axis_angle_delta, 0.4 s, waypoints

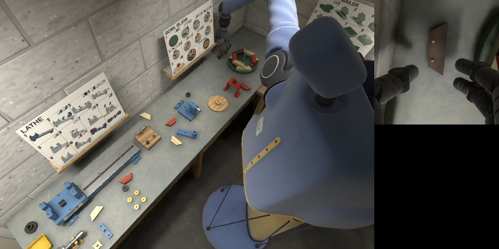R 232 -1069 926, 0 0 -100, -91 41 0, 51, tips 0 -37 177, 15 36 179, -15 37 178. Base. Camera 370 380 2106, 4 -53 -84, -100 -8 0

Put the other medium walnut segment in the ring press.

position: -0.2 -0.2 -5.2; rotation: -0.74 -0.67 -0.03 0.6; gripper: 5.0; thumb: 0.0 0.1 0.0; index: 0.0 -0.1 -0.1; middle: 0.0 -0.2 0.0
base: 0.0 0.0 0.0
